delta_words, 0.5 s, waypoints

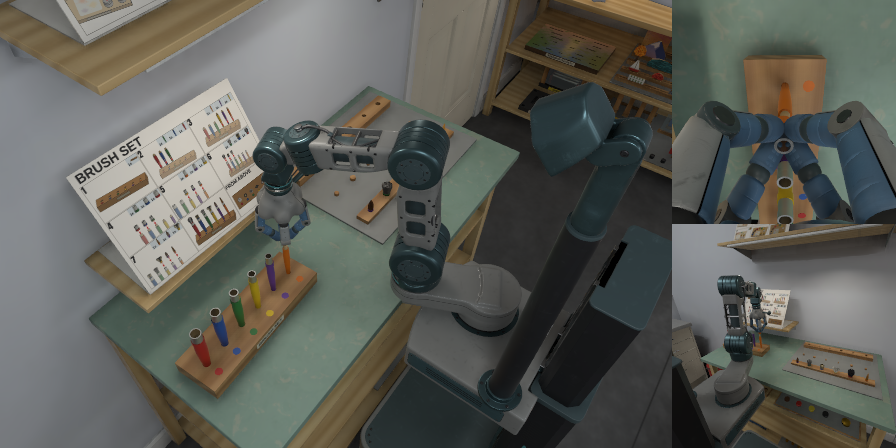R -123 993 819, 0 100 0, 18 0 -98, 8, tips 0 -13 155, 13 0 155, 0 13 156, -14 0 155. Base. Camera 1184, 0 76 65, 100 0 0

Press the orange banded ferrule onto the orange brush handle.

R down 4 close 8t500518489i471500480m500469476r529500479 B500500500
